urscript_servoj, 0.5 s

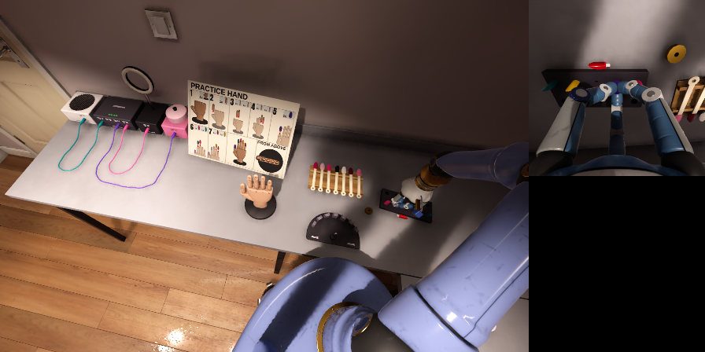R joints 16 54 18 95 -26 35 -58, 555 -29 49, 0 0 -100, 29 96 0, 1, tips 0 -8 146, 7 4 146, -7 4 147. Torso joints 596. Base. Head 33 59. Camera -3 188 825, 43 28 -86, 54 -84 0
servoj([0.2846, 0.9424, 0.3103, 1.6560, -0.4462, 0.6104, -1.0053])
rq_move(254)
set_thumb([0.000, -0.008, 0.146])
set_index([0.007, 0.004, 0.146])
set_middle([-0.007, 0.004, 0.147])
set_torso([0.596])
set_base([0.000, 0.000, 0.0000])
set_head([0.5764, 1.0317])

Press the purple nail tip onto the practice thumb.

servoj([0.3009, 0.8101, 0.3546, 1.7091, -0.4066, 0.6921, -1.0116])
rq_move(255)
set_thumb([0.000, 0.004, 0.140])
set_index([-0.008, -0.004, 0.136])
set_middle([0.010, -0.006, 0.135])
set_base([0.000, 0.000, -0.0003])
